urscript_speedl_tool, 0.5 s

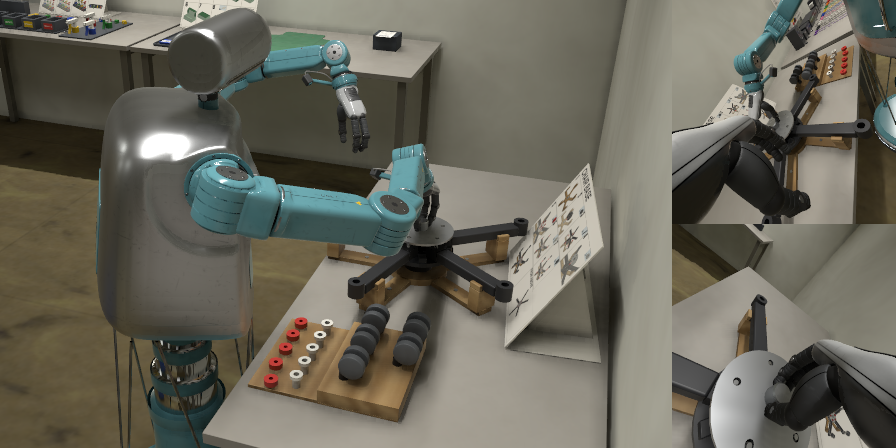R 219 813 1601, 0 100 1, 57 -1 82, 22, tips 16 28 124, 23 64 125, 6 64 125. L 52 698 1814, 0 100 0, -51 0 86, 55, tips 15 -12 125, 24 -82 126, 6 -82 126. Base. Camera 941, 1 46 89, 100 -2 0

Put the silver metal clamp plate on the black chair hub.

speedl(in_tool([0.001, -0.001, 0.033, 0.00, 0.00, 0.00]), a=5) # right
rq_move(238) # right
set_thumb([-0.003, -0.006, 0.002]) # right
set_index([0.000, 0.003, 0.001]) # right
set_middle([0.001, 0.003, 0.002]) # right
speedl(in_tool([0.000, 0.000, 0.000, 0.00, 0.00, 0.00]), a=5) # left
rq_move(109) # left
set_thumb([0.000, 0.000, 0.000]) # left
set_index([0.000, 0.000, 0.000]) # left
set_middle([0.000, 0.000, 0.000]) # left
set_base([0.000, 0.000, 0.000])
